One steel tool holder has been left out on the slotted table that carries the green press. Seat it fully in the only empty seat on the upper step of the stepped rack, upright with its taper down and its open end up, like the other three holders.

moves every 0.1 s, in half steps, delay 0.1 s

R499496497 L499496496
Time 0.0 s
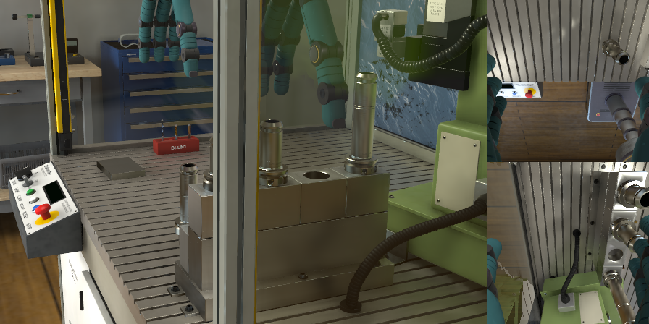C516 R523545505500600500461500592202t500381732i537616735m500616735r463616735e445411439 L465551639500600500539500408202t500620732i537383734m500383734r463383734e385421572

Li500497499r500497499
Li500483493r500483493
R498498495 Li500472487r500472487
Li500462478r500462478
L497494497i500473482r500473482
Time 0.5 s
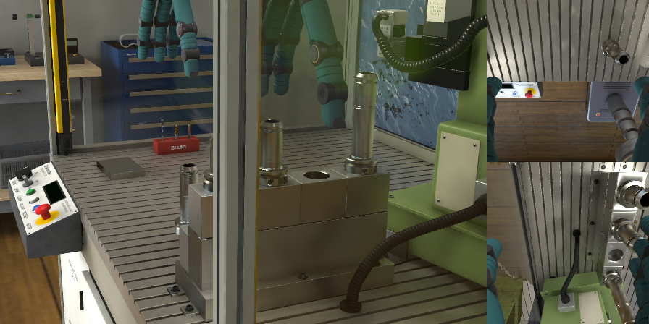C516 R523545505500600500461500592202t500381732i537616735m500616735r463616735e445411439 L465551639500600500539500408202t500620732i537362726m500383734r463362726e386421572

Li500481485r500481485
R499496497 Li500490492r500490492
hold
Lt500499500m500501500
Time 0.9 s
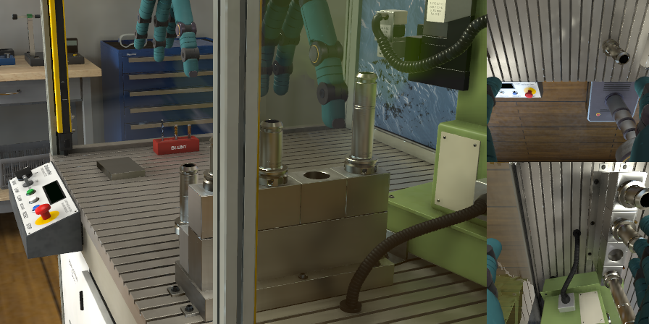C516 R523545505500600500461500592202t500381732i537616735m500616735r463616735e445411439 L465551639500600500539500408202t500620732i537337707m500383734r463337707e385421572

R496498494 L501502492501500498500t500494500m500506500
R488496492 L501508484501500496500t500488500m500512500
R477496486 L503524467504500493500t500489500m500512500
R464496481 L507540449506500489500t500490500m500511500
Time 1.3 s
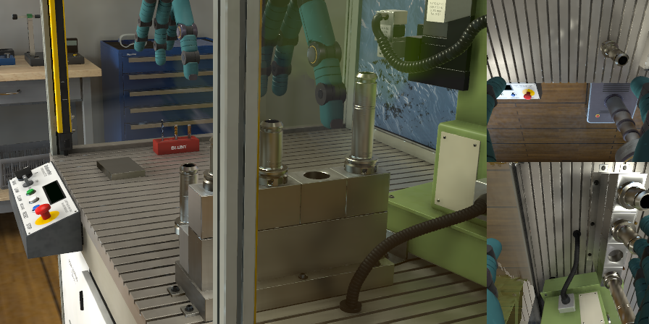C516 R522545505500600500461500592202t500381732i537616735m500616735r463616735e444410438 L466553638502600500539499408190t500611732i537336707m500392735r463336707e385420572

R453496476 L511558432507500485500t500493500m500511500
R445494475 L512568422508500482500t500494500m500511500
R441494474 L514574416510500478500t500494500m500511500
R438496470 L514576414510500478500t500493499m500511500
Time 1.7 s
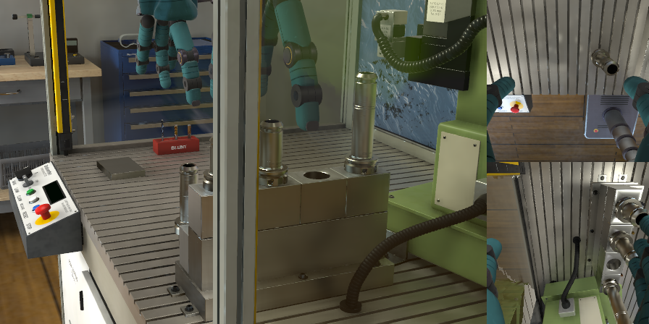C516 R512545501501600500461500592202t500381732i537616735m500616735r463616735e440405434 L469566625512599505539500408168t500602733i537336707m500406735r463336707e383416568

R439498469 L514576414510500478500t500492499m500511500
R440496471 L515576412509500480500t500492499m500511500
R445496475 L513572418509500480500t500492500m500512500
R451496477 L513564426506500481500t500491500m500512500
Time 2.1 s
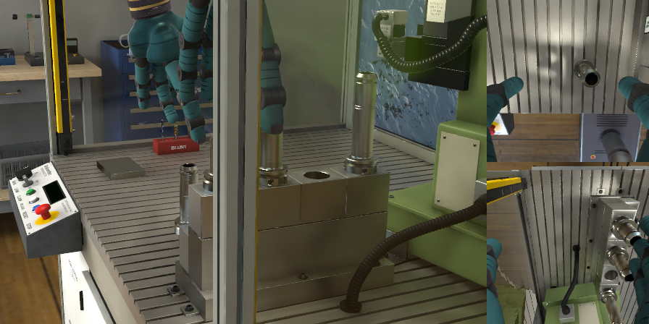C516 R500545495501600501461500592202t500381732i537616735m500616735r463616735e433399428 L473582608526596511539500408146t500593732i537336707m500419735r463336707e385414563

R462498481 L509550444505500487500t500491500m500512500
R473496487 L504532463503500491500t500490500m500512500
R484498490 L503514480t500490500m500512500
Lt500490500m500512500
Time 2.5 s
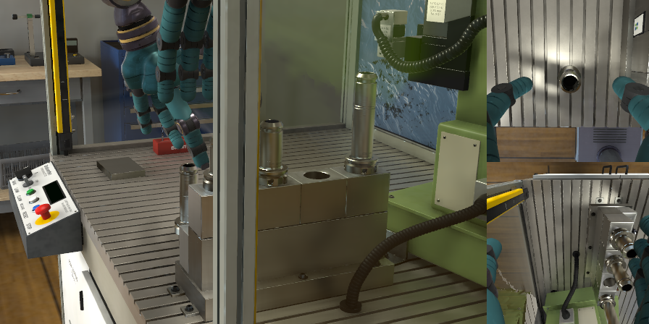C516 R493545492501600500461500592202t500381732i537616735m500616735r463616735e429396424 L475592599534593515539500408118t500582732i537336707m500436735r463336707e393416559

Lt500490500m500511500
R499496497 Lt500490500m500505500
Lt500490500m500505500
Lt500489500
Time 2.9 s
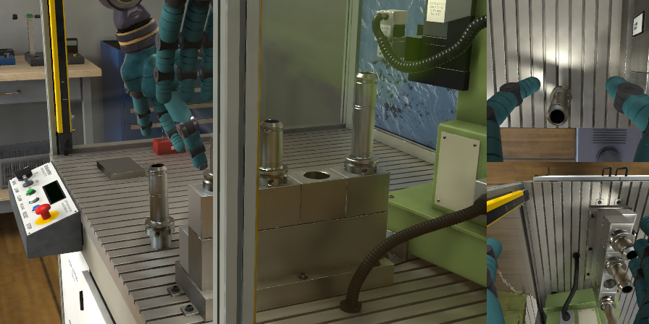C516 R493545492500600500461500592202t500381732i537616735m500616735r463616735e429396424 L475592599534593515539500408099t500572732i537336707m500445735r463336707e393416559

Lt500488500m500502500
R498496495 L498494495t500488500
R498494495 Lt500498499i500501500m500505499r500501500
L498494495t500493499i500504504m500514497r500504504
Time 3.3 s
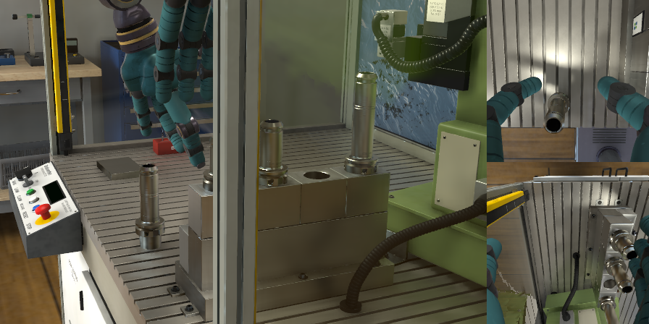C516 R493545492500600500461500592202t500381732i537616735m500616735r463616735e429396424 L475592598534593515539500408085t500560732i537336707m500447735r463336707e393416559

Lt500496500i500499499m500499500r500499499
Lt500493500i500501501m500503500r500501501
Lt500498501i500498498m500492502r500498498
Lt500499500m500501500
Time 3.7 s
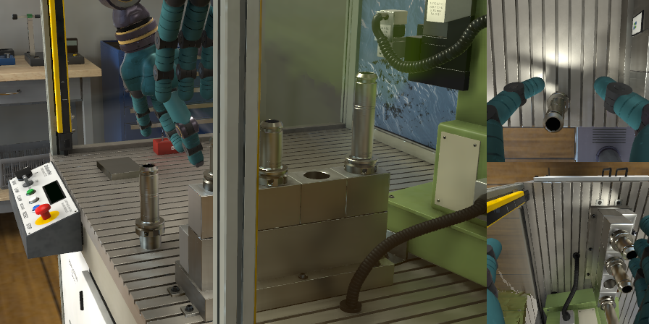C516 R493544492500600500461500592202t500381732i537616735m500616735r463616735e429396424 L475592598534593515539500408075t500555732i537338708m500452734r463338708e392415559

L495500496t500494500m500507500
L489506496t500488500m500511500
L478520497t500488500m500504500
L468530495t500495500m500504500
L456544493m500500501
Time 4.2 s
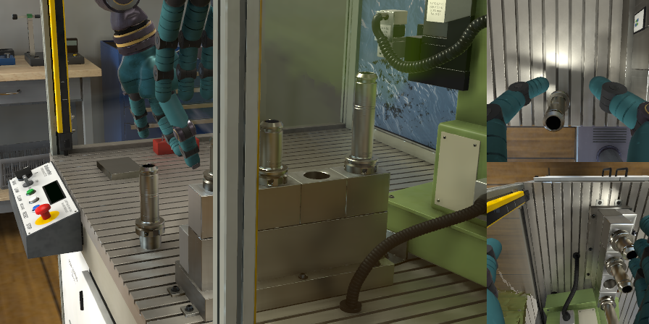C516 R493544492500600500461500592202t500381732i537616735m500616735r463616735e429396424 L473594598534593515539500408059t500546732i537336707m500459734r463336707e393416560

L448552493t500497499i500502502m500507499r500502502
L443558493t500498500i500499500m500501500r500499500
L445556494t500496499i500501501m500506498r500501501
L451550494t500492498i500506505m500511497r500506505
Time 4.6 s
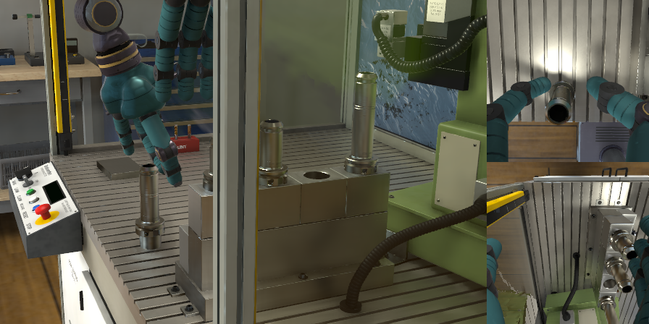C516 R493544492500600500461500592202t500381732i537616735m500616735r463616735e429396424 L463605597534593515539500408053t500543731i537336707m500462734r463336707e394421564

L458540492t500499500i500501500m500501500r500501500
L470526494i500495495m500496502r500495495e516522510
L481516494i500494494m500493502r500494494e514516503
L491506497i500493494r500493494e510510501
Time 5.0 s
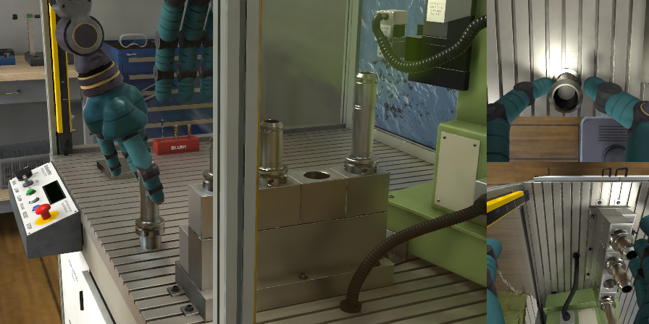C516 R493544492500600500461500592202t500381732i537616735m500616735r463616735e429396424 L455614597535593515539500408047t500540731i537344713m500465734r463344713e396426569

Li500494494m500498500r500494494e506506502
L498494499i500494494r500494494
Li500494494r500494494
Li500496497m500501500r500496497
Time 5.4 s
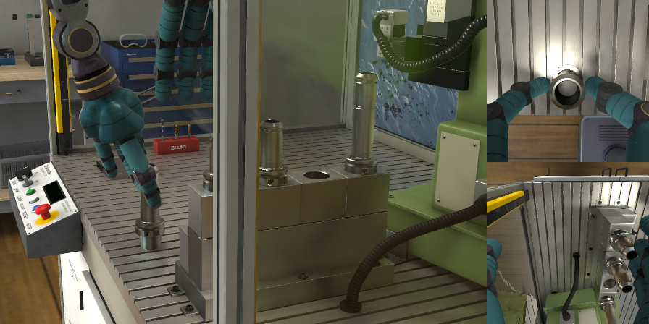C516 R493544492500600500461500592202t500381732i537616735m500616735r463616735e429395424 L454615597534593515539500408052t500541731i537342712m500461735r463342712e396427569

Li500493494r500493494
L501496498t500497499i500496496m500507498r500496496
Lt500500501i500497497m500502500r500497497
Lt500498500i500499499m500504499r500499499
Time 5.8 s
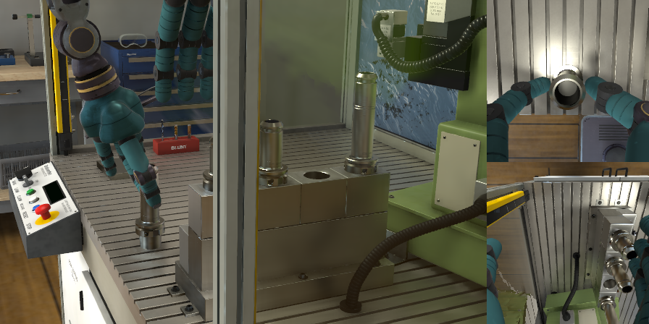C516 R493545492500600500461500592202t500381732i537616735m500616735r463616735e429395424 L454615597534593515539500408050t500541731i537337708m500462734r463337708e396427569

L498496499t500492498i500506505m500511497r500506505
Lt500500501i500499499m500499500r500499499
Lt500495499i500502502m500507499r500502502
Lt500489497i500507505m500516495r500507505
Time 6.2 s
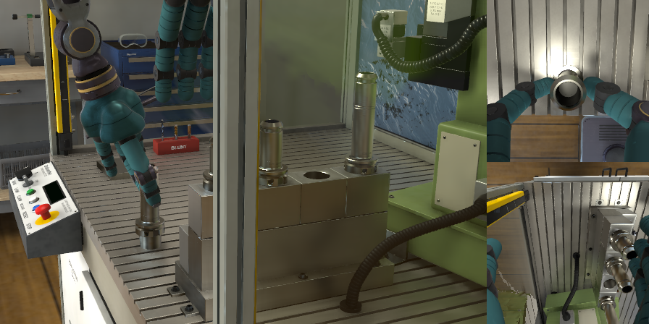C516 R493544492500600500461500592202t500381732i537616735m500616735r463616735e429395424 L454615597534593515539500408041t500537731i537339709m500468733r463339709e396427569

Lt500479493i500510508m500531489r500510508
L499496496t500479493i500510508m500532488r500510508
Lt500479493i500510507m500532487r500510507
Lt500479493i500511507r500511507
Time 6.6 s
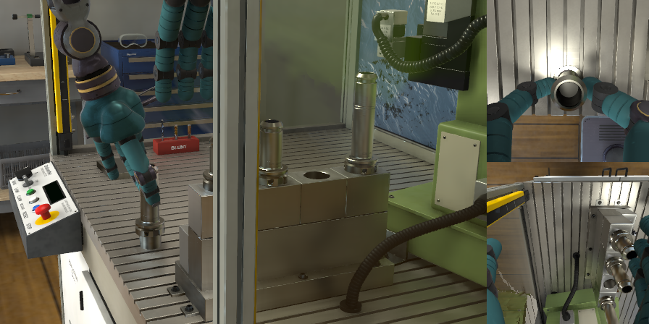C516 R493544492500600500461500592202t500381732i537616735m500616735r463616735e429395424 L454615597534593515539500408033t500533730i537347716m500472732r463347716e396427569

Li500511507m500532487r500511507
Li500511507r500511507
Li500511506r500511506
Li500511506r500511506
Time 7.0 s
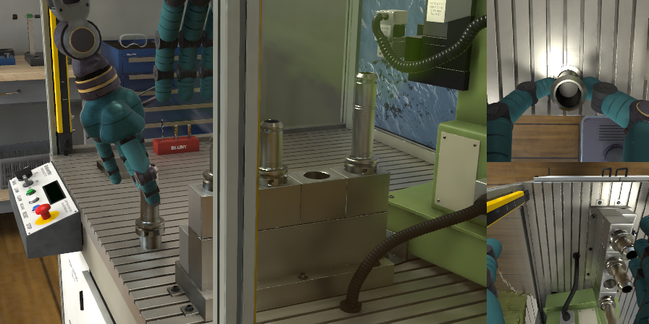C516 R493544492500600500461500592202t500381732i537616735m500616735r463616735e429395424 L454615597534593515539500408033t500533730i537360724m500472733r463360724e397427569

Li500509505r500509505
Li500509504r500509504
hold
L499492496
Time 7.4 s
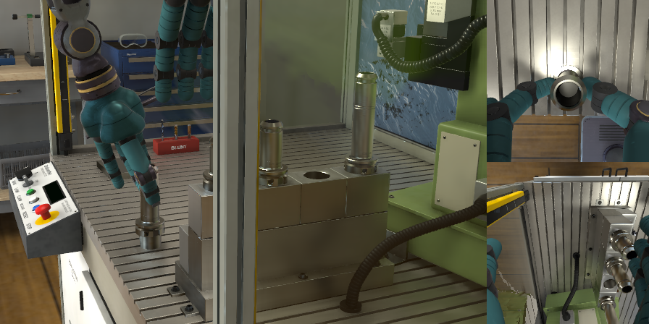C516 R493544492500600500461500592202t500381732i537616735m500616735r463616735e429395424 L454615597534593515539500408033t500533730i537372731m500472733r463372731e397427569

L499490496
L499486497
L499482497
L499478497
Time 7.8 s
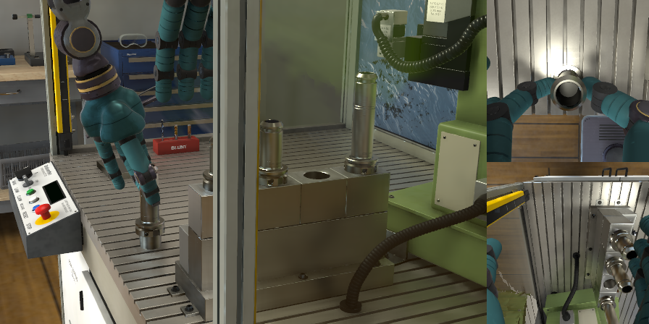C516 R493545492500600500461500592202t500381732i537616735m500616735r463616735e429395424 L454615597534593515539500408033t500533731i537376732m500472733r463376732e396427569

L499474496
L499472497
L499474497
L497470497
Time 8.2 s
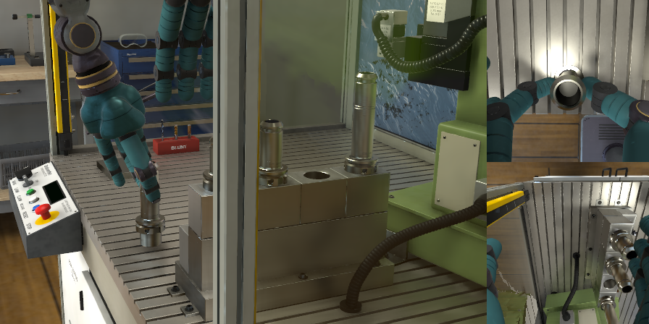C516 R493544492500600500461500592202t500381732i537616735m500616735r463616735e429395424 L454613597534593515539500408033t500533731i537376732m500472733r463376732e395425568

L498472495
hold
hold
hold
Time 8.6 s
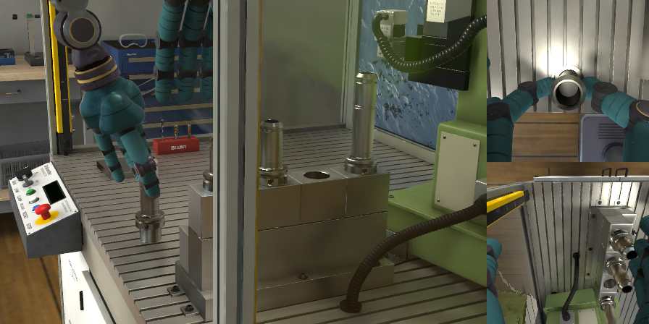C516 R493544492500600500461500592202t500381732i537616735m500616735r463616735e429395424 L454611597534593515539500408033t500533731i537376732m500472733r463376732e394423568

hold
hold
hold
hold
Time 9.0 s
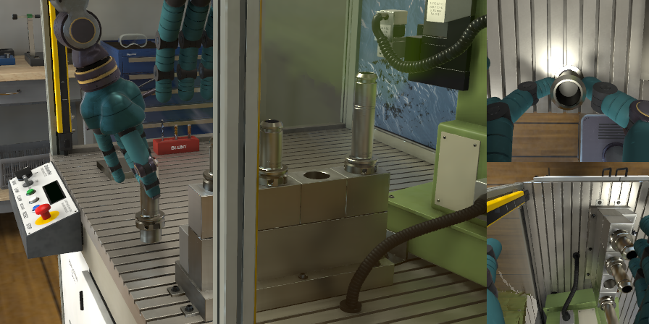C516 R493545492500600500461500592202t500381732i537616735m500616735r463616735e429395424 L454611597534593515539500408033t500533731i537376732m500472733r463376732e394424568

L498482495
L499478496
L499468496
L498460495
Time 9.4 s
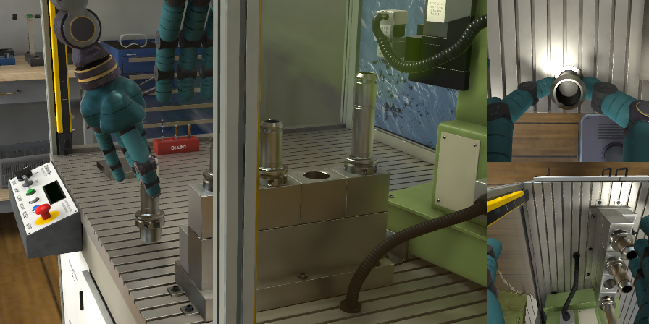C516 R493545492500600500461500592202t500381732i537616735m500616735r463616735e429395424 L455610597534593515539500408033t500533731i537376732m500472733r463376732e394423567

L498450495
L500444494
L506434494
L511426491
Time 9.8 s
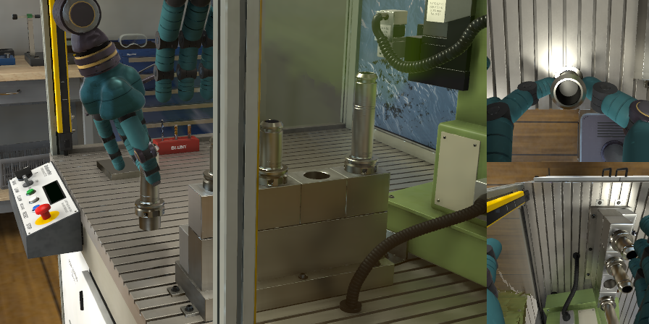C516 R493545492500600500461500592202t500381732i537616735m500616735r463616735e429395424 L455602596534593515539500408033t500533731i537376732m500472733r463376732e390418565

L520416486
L525412481
L538406475
L550406473
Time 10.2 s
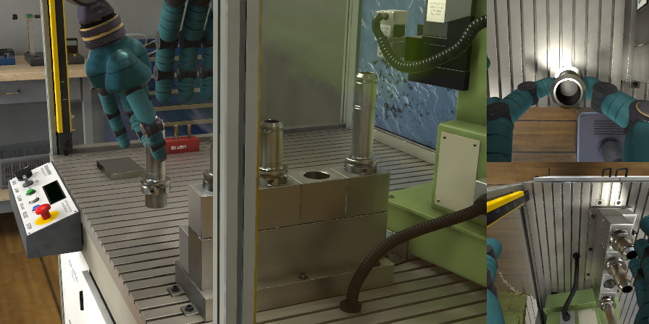C516 R493545492500600500461500592202t500381732i537616735m500616735r463616735e429395424 L459588594534593514539500408033t500533731i537376732m500472733r463376732e384409558

L565406465
L573412459
L583416454
L584422452
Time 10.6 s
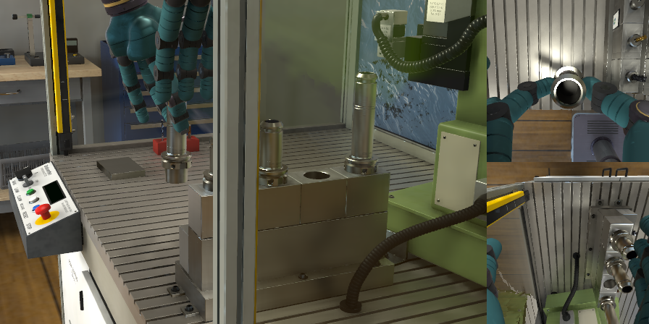C516 R493545492500600500461500592202t500381732i537616735m500616735r463616735e429395424 L472572588534593514540500408033t500533731i537376732m500472733r463376732e382402548

L583424454e526498454
L576430456e526500462
L563438462e523502470
L550448471e518502479
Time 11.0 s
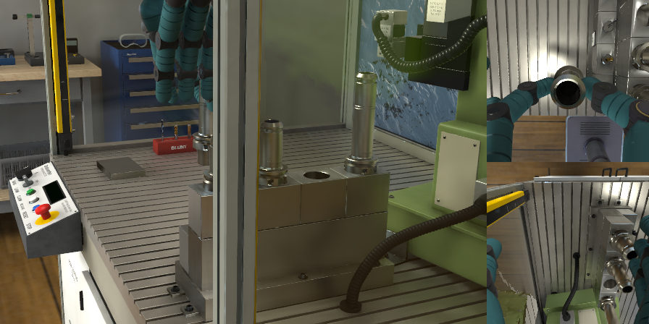C516 R493545492500600500461500592202t500381732i537616735m500616735r463616735e429396424 L489560579533593514540500408033t500533731i537376732m500472733r463376732e386399538

L530460479e513504487
L517470487e510506495
Le506506502
L499484496
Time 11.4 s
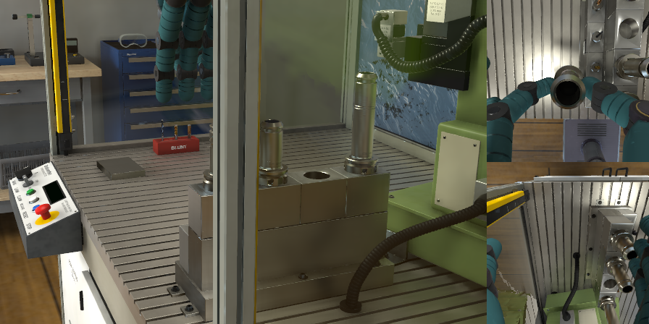C516 R493545492500600500461500592202t500381732i537616735m500616735r463616735e429395424 L495555576533593515539500408033t500533731i537376732m500472733r463376732e388399533

hold
hold
L502484494501500498500
L511484493
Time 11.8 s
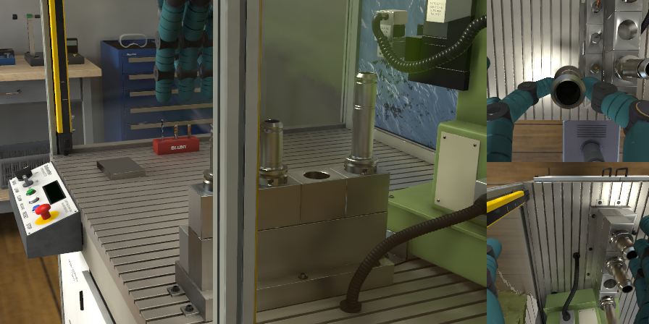C516 R493545492500600500461500592202t500381732i537616735m500616735r463616735e429395424 L496555576534593515539500408033t500533731i537376732m500472733r463376732e388399533

L525484488
L540484482
L558484473
L570484467
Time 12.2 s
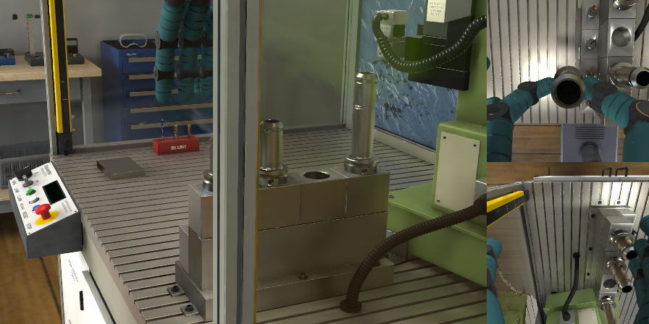C516 R493545492500600500461500592202t500381732i537616735m500616735r463616735e429395424 L502555573534593515539500408033t500533731i537376732m500472733r463376732e391400532

L582482458
L586484453
L580486451
L569490454e552538478
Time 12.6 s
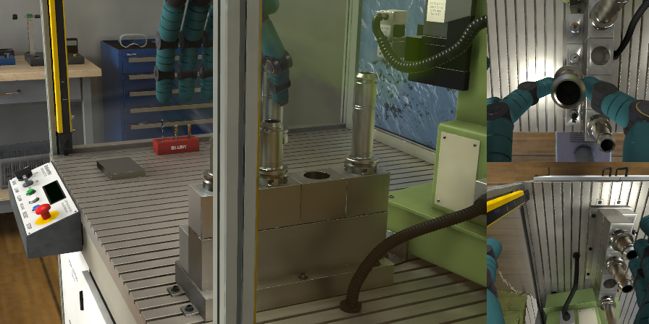C516 R493545492500600500461500592202t500381732i537616735m500616735r463616735e429395424 L519555566533593514540500408033t500533731i537376732m500472733r463376732e402406526

L551492460e540530482
L536492468e532524486
L520488477e522516493
L511486485e515512499
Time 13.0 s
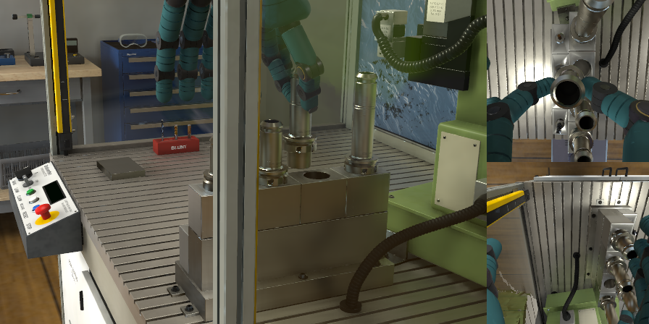C516 R493545492500600500461500592202t500381732i537616735m500616735r463616735e428395423 L530556558533593515540501408033t500533731i537376732m500472733r463376732e410412521

hold
hold
hold
L494486498
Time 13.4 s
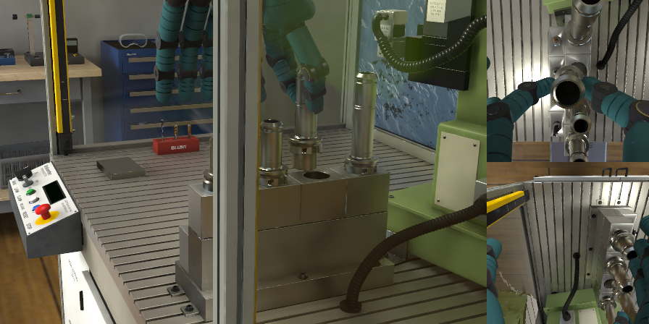C516 R493545491500600500461500592202t500381732i537616735m500616735r463616735e428395423 L532556557534593515539500408033t500533731i537376732m500472733r463376732e411413520

hold
L495486496
L497488497
L502488494
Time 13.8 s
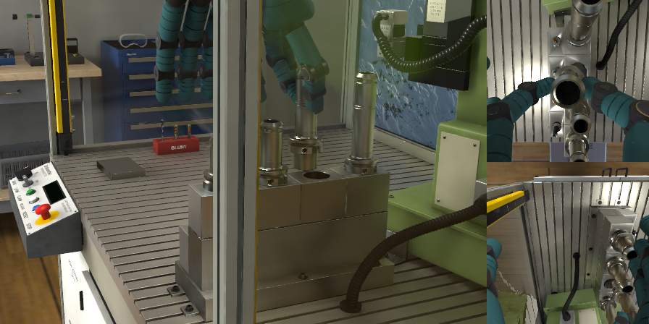C516 R493545492500600500461500592202t500381732i537616735m500616735r463616735e429395424 L532556557534593515539500408033t500533731i537376732m500472733r463376732e411412520

L505490491
L510490489
L511490487
L511488487
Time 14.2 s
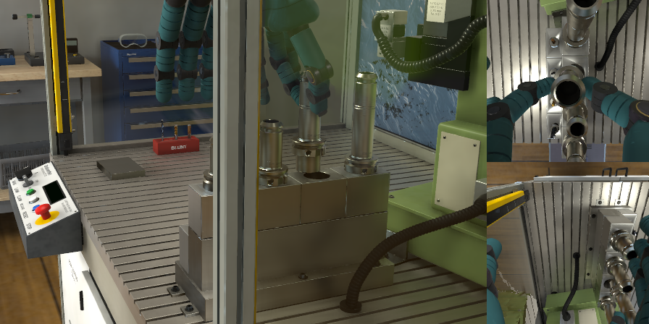C516 R493545492500600500461500592202t500381732i537616735m500616735r463616735e429395424 L534557556534593515539500408033t500533731i537376732m500472733r463376732e412414520

L511488487
L508490490
L505490491
L499490496
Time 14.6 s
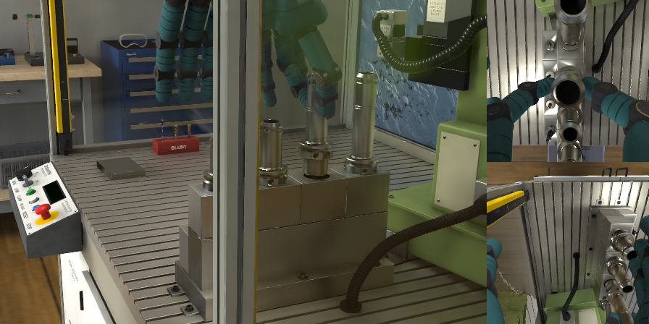C516 R493545492500600500461500592202t500381732i537616735m500616735r463616735e428395424 L537557554534593515540500408033t500533731i537376732m500472733r463376732e415415518

L497492497
L494494498
L494496498
L494496498
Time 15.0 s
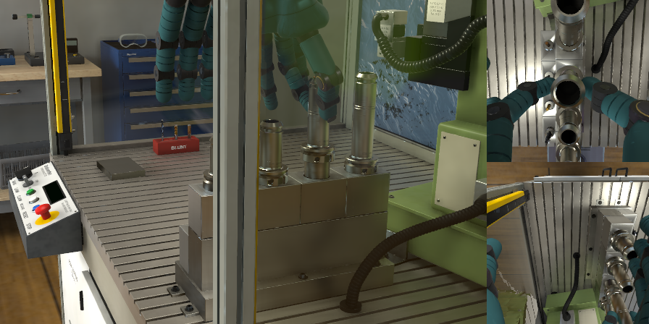C516 R493545492500600500461500592202t500381732i537616735m500616735r463616735e428395423 L537559553534593515539500408033t500533731i537376732m500472733r463376732e416417518

L494496498
L494494498
hold
hold
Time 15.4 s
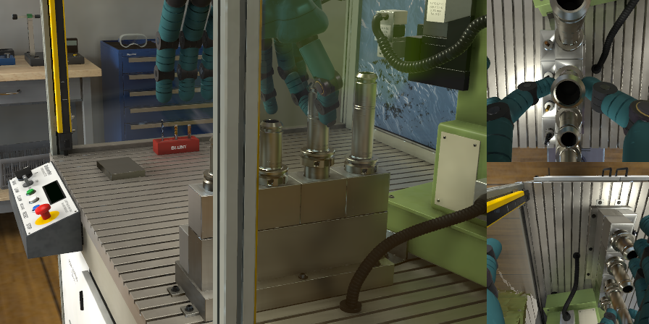C516 R493545492500600500461500592202t500381732i537616735m500616735r463616735e428395424 L537561553534593515539500408033t500533731i537376732m500472733r463376732e416417518

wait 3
L494486500
hold
hold
L494484498
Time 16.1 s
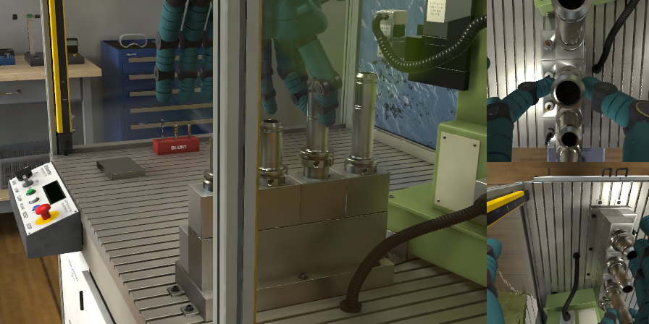C516 R493545492500600500461500592202t500381732i537616735m500616735r463616735e428395424 L537561554534593515539500408033t500533731i537376732m500472733r463376732e416417518

hold
hold
L496492499
L496498499
L496510499
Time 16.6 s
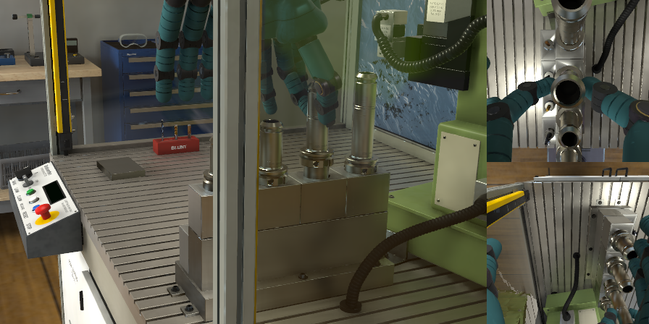C516 R493545492500600500461500592202t500381732i537616735m500616735r463616735e429395424 L537561554534593515539500408033t500533731i537376732m500472733r463376732e416417518

L496514499
L496514499
L496504499
hold
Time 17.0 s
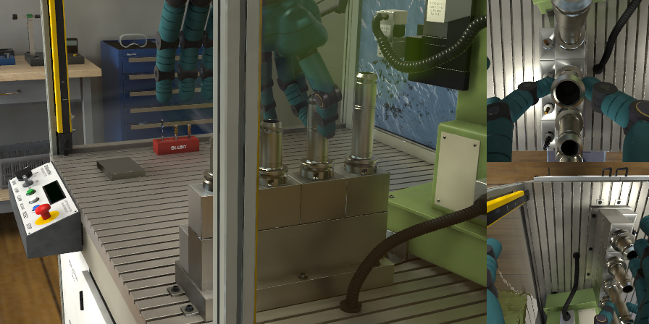C516 R493545492500600500461500592202t500381732i537616735m500616735r463616735e428395424 L537567554534593515539500408033t500533731i537376732m500472733r463376732e418420518

hold
hold
hold
L496500501t500489496m500517494
Lt500499500m500501500
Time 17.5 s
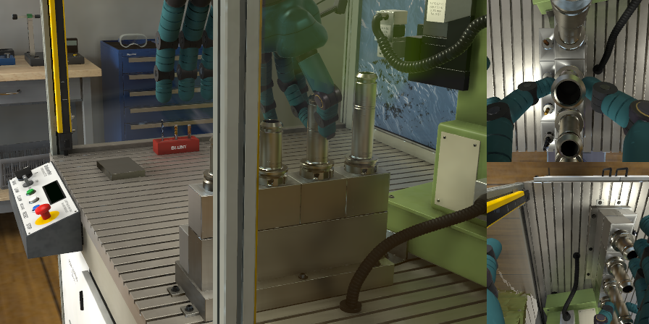C516 R493545491500600500461500592202t500381732i537616735m500616735r463616735e429395424 L537567554534593515539500408033t500533731i537376732m500472733r463376732e419420518

Lt500501500m500499500
Lt500501500m500498500
L496500501t500501500m500498500
Lt500502500m500497500
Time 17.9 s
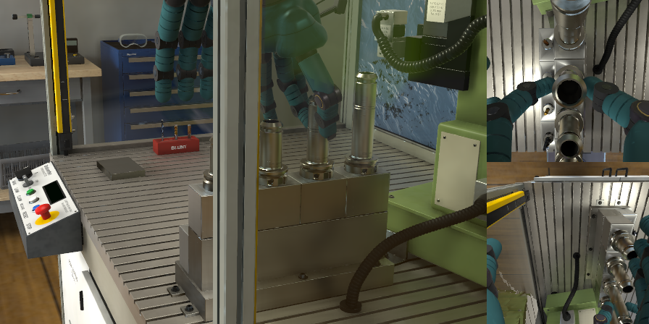C516 R493545491500600500461500592202t500381732i537616735m500616735r463616735e429395424 L537567554535593515539500408037t500536731i537376732m500470733r463376732e419420518

Lt500503499m500496500
Lt500503499m500497500
Lt500503499
Lt500501500i500491496m500498500r500491496
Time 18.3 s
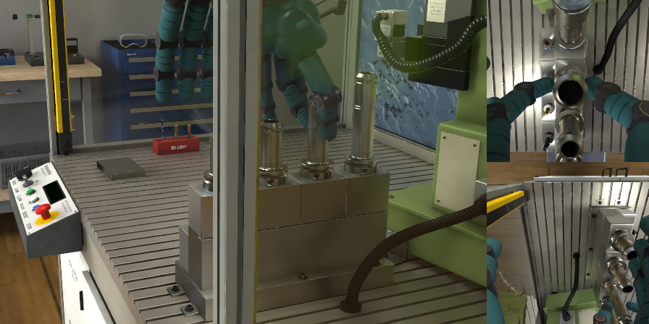C516 R493545491500600500461500592202t500381732i537616735m500616735r463616735e429396424 L537567554534593515539500408043t500538731i537376732m500467733r463376732e419420518

L498492499t500506501i500476487m500492501r500476487
L496486499t500511501i500473485m500486501r500473485
L494472498t500512501i500475484m500486501r500475484
L491456495i500482487m500490500r500482487
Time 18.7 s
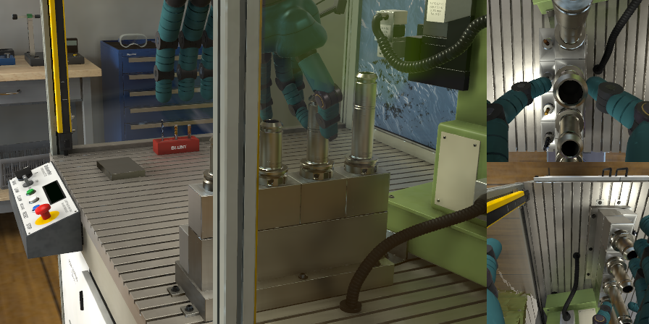C516 R493545491500600500461500592202t500381732i537616735m500616735r463616735e429396424 L537566554534593515539500408055t500543731i537356722m500460734r463356722e418420518

L489436494t500505500i500488490m500495500r500488490
L484420492i500493494
L481410494r500496497
L478408490t500501500i500498498
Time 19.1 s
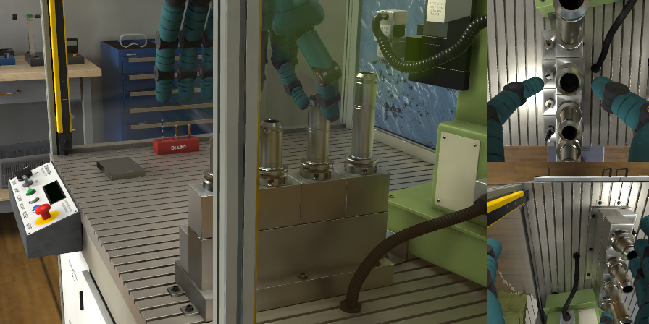C516 R493545491500600500461500592202t500381732i537616735m500616735r463616735e429396424 L535555553535592515539500408074t500552732i537338709m500450734r463338709e413414517

L477418492r500499499
L482430492
L485450495r500499499
L489466494r500496496e494496506
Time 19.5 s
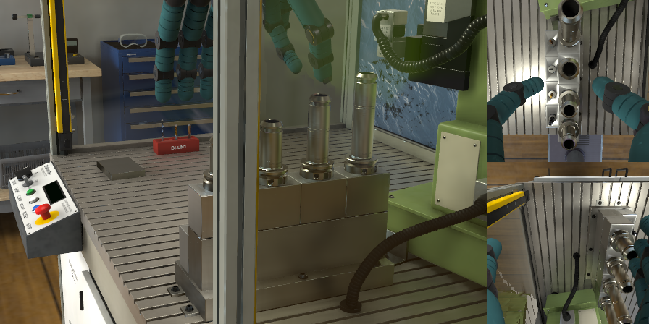C516 R493544491500600500461500592202t500381732i537616735m500616735r463616735e429396424 L531539551535592515539500408074t500553732i537336707m500450734r463338709e404405516

L492480497r500496496
hold
Lr500496496
hold
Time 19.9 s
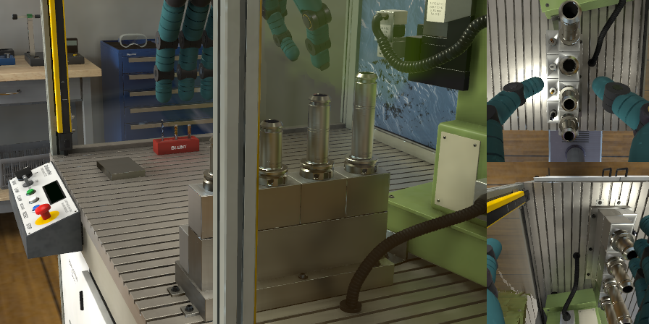C516 R493545491500600500461500592202t500381732i537616735m500616735r463616735e429396424 L530535551535593515539500408074t500553732i537336707m500450734r463339710e401404517

hold
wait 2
L498498499
hold
hold
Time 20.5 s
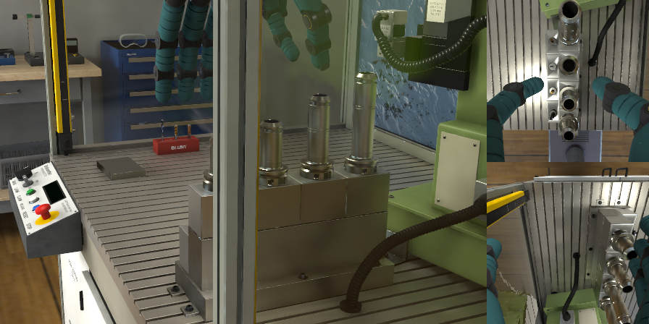C516 R493544491500600500461500592202t500381732i537616735m500616735r463616735e429396424 L530535551534593515539500408074t500553732i537336707m500450734r463339710e402404517

hold
hold
hold
hold
